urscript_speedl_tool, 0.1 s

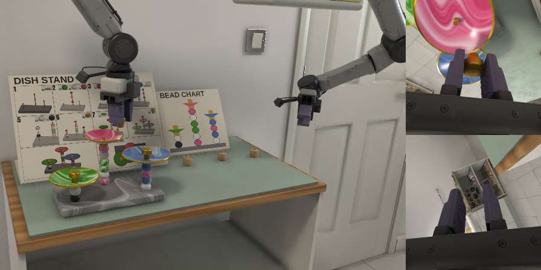R 352 334 1342, -26 44 -86, 13 90 42, 26. L -191 276 1019, 1 100 1, 39 -1 92, 25. Base. Camera 1304, 2 29 96, 100 -5 0

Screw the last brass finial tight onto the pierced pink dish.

speedl(in_tool([0.000, 0.000, 0.000, 0.00, 0.00, 0.00]), a=5) # right
rq_move(186) # right
speedl(in_tool([0.089, -0.064, -0.004, 0.02, 0.00, -0.25]), a=5) # left
rq_move(255) # left
set_base([0.000, 0.000, 0.00])
